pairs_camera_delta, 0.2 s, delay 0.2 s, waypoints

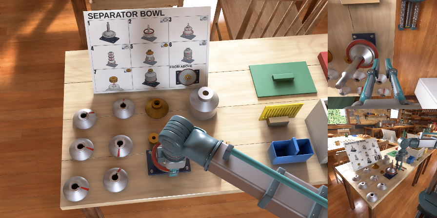R 26 175 1086, -2 50 87, 11 86 -49, 15. Camera 1942, 2 -50 -86

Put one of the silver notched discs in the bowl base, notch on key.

position x=-7 y=+3 z=-5 rotation rx=-0.1 ry=+0.1 rz=+0.0 grip=+40
